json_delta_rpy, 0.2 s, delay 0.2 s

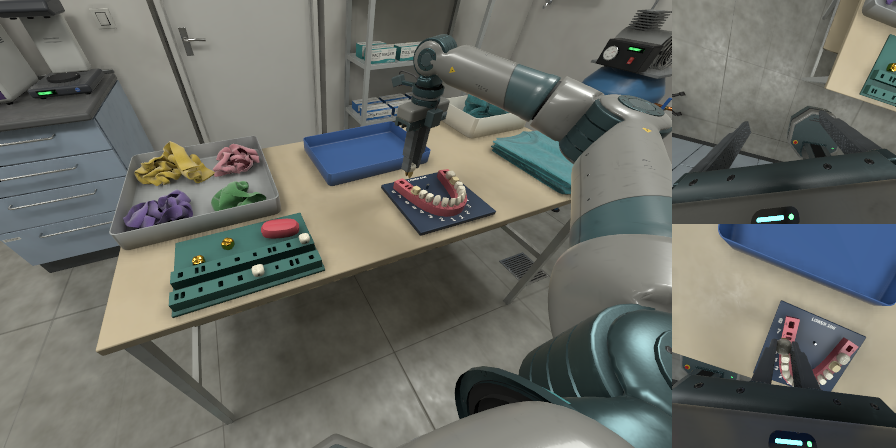R 607 -522 123, 0 1 -100, 12 -99 -1, 25. L 441 421 265, 0 0 -100, 33 -94 0, 128. Base. Head -28 44. Camera 128 -39 521, 64 -33 -69, -46 -89 0

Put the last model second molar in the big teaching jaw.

{"right": {"position": {"x": 0.5, "y": 0.3, "z": -7.2}, "grip": 0.00}}
